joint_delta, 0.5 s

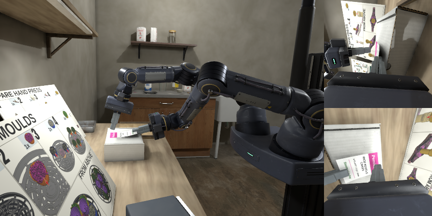R joints -2 73 38 35 -62 72 -68, 728 -83 109, 28 2 -96, 96 8 28, 0. L joints -16 80 29 84 33 -79 -144, 634 -92 85, 97 9 -24, -24 -2 -97, 0. Torso joints 491. Base. Camera 629 807 346, -12 -98 -17, -99 11 3

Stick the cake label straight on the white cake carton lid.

R503504497505499491503501 L500500500500499501500503
